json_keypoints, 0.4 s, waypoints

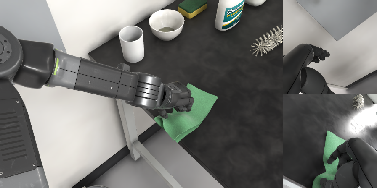R 226 -647 915, 0 1 -100, 1 -100 -1, 20, tips 14 21 124, 16 69 125, 6 43 68, -10 40 61, -21 40 55. L 364 -64 1105, 0 0 -100, -100 0 0, 96, tips 15 12 123, 21 -106 124, 4 -106 125, -13 -107 122, -28 -104 102. Camera -96 -331 1605, 49 -33 -80, -64 -77 -7
{"right": {"points": [226.7, -648.1, 1035.3, 226.1, -627.0, 915.5, 226.3, -667.2, 915.2], "thumb": [14.2, 21.0, 123.7], "index": [15.7, 69.1, 124.7], "middle": [6.3, 43.3, 68.5], "ring": [-10.0, 40.0, 61.1], "little": [-20.9, 40.2, 55.1]}, "left": {"points": [364.1, -63.9, 1225.0, 306.1, -64.0, 1105.1, 422.1, -63.7, 1105.0], "thumb": [15.0, 12.0, 123.1], "index": [21.1, -105.6, 124.2], "middle": [4.0, -106.2, 125.3], "ring": [-12.6, -106.9, 121.5], "little": [-28.2, -104.3, 102.2]}}

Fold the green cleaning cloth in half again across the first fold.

{"right": {"points": [227.9, -649.5, 1034.0, 228.5, -628.9, 914.1, 227.5, -667.8, 913.8], "thumb": [14.9, 21.3, 123.7], "index": [16.4, 68.6, 124.1], "middle": [6.3, 43.3, 68.3], "ring": [-10.1, 40.0, 60.4], "little": [-20.3, 40.1, 55.3]}, "left": {"points": [364.2, -63.9, 1224.9, 306.1, -63.9, 1104.9, 422.1, -63.7, 1104.9]}}
